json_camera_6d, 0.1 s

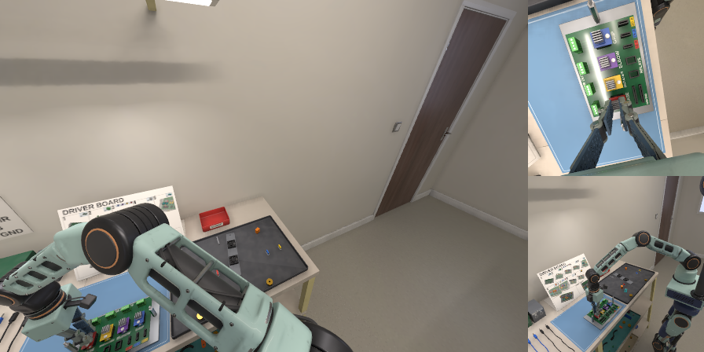R -537 477 530, 0 86 51, 44 46 -78, 15. Base. Camera 741, 0 -86 -51
{"arm": {"position": [-0.537, 0.477, 0.530], "rotation": [0.900, -0.220, 0.377, 0.436, 0.457, -0.775], "gripper": 0.015}, "base": [0.000, 0.000, 0.000]}

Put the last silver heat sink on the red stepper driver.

{"arm": {"position": [-0.537, 0.476, 0.529], "rotation": [0.899, -0.220, 0.378, 0.438, 0.457, -0.774], "gripper": 0.025}, "base": [0.000, 0.000, 0.000]}
